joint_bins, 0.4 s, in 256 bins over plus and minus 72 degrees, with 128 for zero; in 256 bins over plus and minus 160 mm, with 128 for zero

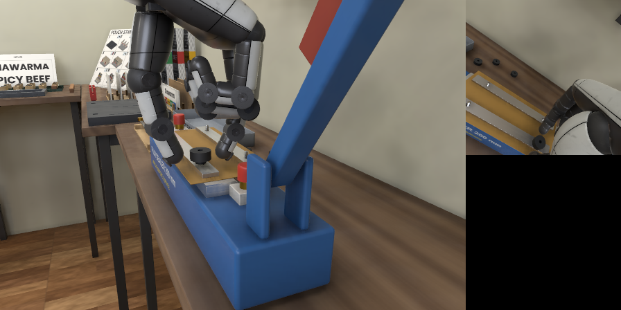R joints 29 -13 109 3 61 -50, 516 -165 102, -1 1 -100, 100 -5 -1, 18, tips 22 39 177, 21 94 178, 9 62 105, -14 57 94, -30 56 85. Torso joints 203. Base. Camera 411 -507 205, 37 88 -31, 92 -39 0

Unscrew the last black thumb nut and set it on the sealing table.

113 123 132 85 122 205 33 128 128 128 128 128 128 128 128 128 128 128 128 128 128 128 128 128 128 128
